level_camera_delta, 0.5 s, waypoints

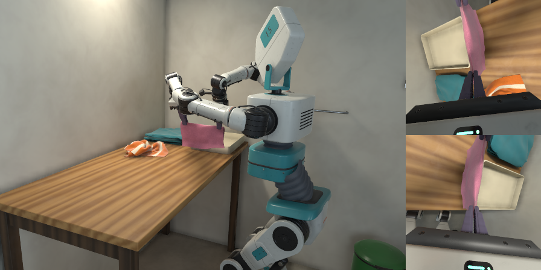R 98 316 1558, 8 90 42, 33 -43 84, 4. L -85 316 1631, 24 90 36, -34 42 -84, 4. Base. Camera 1290, 1 23 97, 100 -4 0

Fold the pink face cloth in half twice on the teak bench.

R500501501500500500496 L500501499500500500496 B501500500
